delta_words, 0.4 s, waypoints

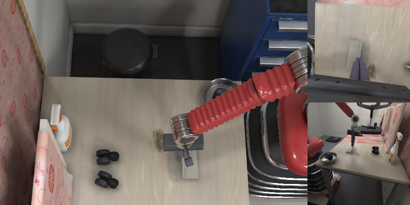R 181 1727 509, 8 100 0, -100 8 -3, 3. Camera 1800, 4 93 38, 100 -5 0

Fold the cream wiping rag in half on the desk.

R left 25 down 39 near 2 tipright 7 open 27
